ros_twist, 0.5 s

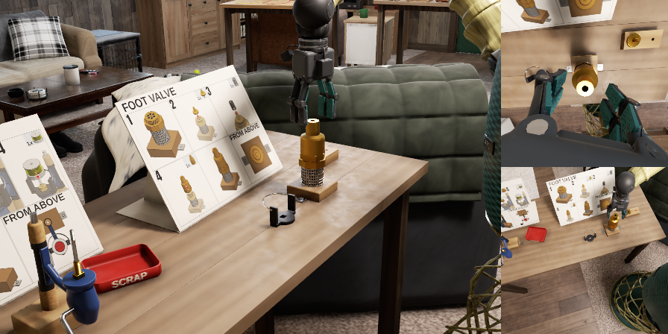R 560 -116 997, 0 0 -100, -79 -61 0, 70. Base. Camera 595 1180 1382, 8 -93 -37, -100 -7 -3

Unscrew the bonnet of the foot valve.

twist: {linear: {x: 0.000, y: -0.002, z: -0.122}, angular: {x: 0.00, y: 0.00, z: 0.00}}
gripper: {position: 0.068}
cmd_vel: {linear: {x: 0.000, y: 0.000}, angular: {z: 0.000}}
